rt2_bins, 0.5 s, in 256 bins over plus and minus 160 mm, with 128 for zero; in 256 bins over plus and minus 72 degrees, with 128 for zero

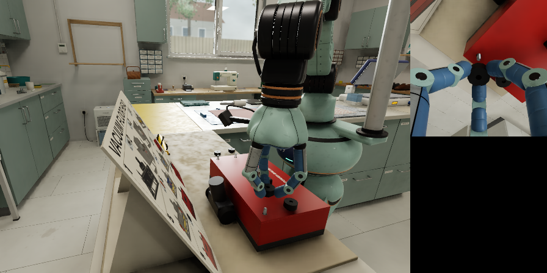R 475 423 143, 0 0 -100, -97 -23 0, 19, tips 0 -18 146, 16 9 146, -14 9 146. Base. Camera 690 705 353, -30 -90 -33, -95 31 2

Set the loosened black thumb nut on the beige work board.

0 135 67 135 128 128 75 247 128 128 128 128 128 128 128 128 128 128 128 128
